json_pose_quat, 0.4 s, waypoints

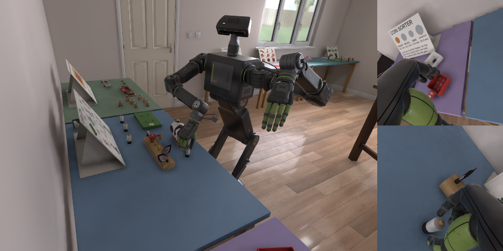R 489 165 42, 0 0 -100, 98 18 0, 22, tips 15 21 124, 15 72 126, 6 44 74, -10 40 66, -21 39 60. L 443 520 330, 8 3 -100, -94 -34 -9, 96, tips 15 12 123, 21 -106 124, 4 -106 125, -13 -107 122, -28 -104 102. Base. Camera 1120 835 650, -61 -65 -46, -75 66 6
{"right": {"position": [0.489, 0.165, 0.042], "rotation": [0.000, 0.640, 0.768, 0.001], "gripper": 0.022, "thumb": [0.015, 0.021, 0.124], "index": [0.015, 0.072, 0.126], "middle": [0.006, 0.044, 0.074], "ring": [-0.010, 0.040, 0.066], "little": [-0.021, 0.039, 0.060]}, "left": {"position": [0.443, 0.520, 0.330], "rotation": [0.035, -0.819, 0.572, -0.025], "gripper": 0.096, "thumb": [0.015, 0.012, 0.123], "index": [0.021, -0.106, 0.124], "middle": [0.004, -0.106, 0.125], "ring": [-0.013, -0.107, 0.122], "little": [-0.028, -0.104, 0.102]}, "base": [0.000, 0.000, 0.000]}

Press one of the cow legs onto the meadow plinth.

{"right": {"rotation": [0.002, 0.640, 0.768, 0.002], "gripper": 0.012, "thumb": [0.016, 0.027, 0.124], "index": [0.015, 0.065, 0.126]}, "left": {"rotation": [0.032, -0.819, 0.572, -0.027]}, "base": [0.000, 0.000, 0.001]}
